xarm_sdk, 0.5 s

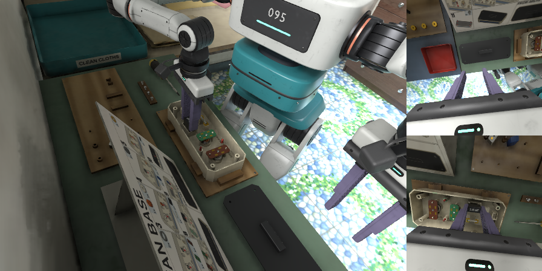R 361 -68 47, 0 0 -100, -33 -94 0, 37. L 438 360 189, 0 0 -100, -33 -94 0, 50. Base. Camera 765 289 583, -54 -40 -74, -67 74 9
right.set_servo_cartesian([361.4, -67.8, 46.6, -179.9, 0.0, -19.3])
right.set_gripper_position(246)
left.set_servo_cartesian([437.9, 359.9, 189.4, -179.9, -0.1, -19.2])
left.set_gripper_position(331)
base.move(0.0, 0.0, 0.0)

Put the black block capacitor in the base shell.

right.set_servo_cartesian([361.3, -68.1, 41.8, -179.9, -0.1, -19.3])
right.set_gripper_position(179)
left.set_servo_cartesian([438.0, 359.9, 189.7, -179.9, -0.1, -19.2])
